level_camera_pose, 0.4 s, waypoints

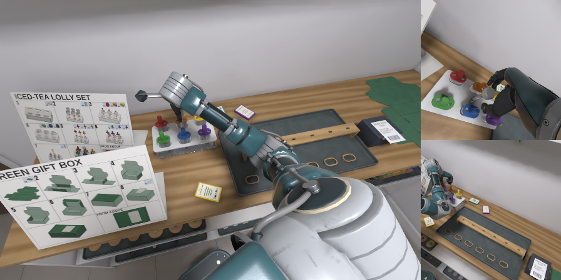R -116 520 494, 1 100 0, -12 0 99, 46, tips 15 16 124, 24 77 125, 7 77 125, -10 41 65, -21 39 59. Base. Head -34 54. Camera 1589, 0 82 58, 100 0 0
R471630374501600500488500599046t500500500i500500500m500500500r500500500l500500500 B500500500 E500500

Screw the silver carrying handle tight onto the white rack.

R471630374500600500427500569047r500500501
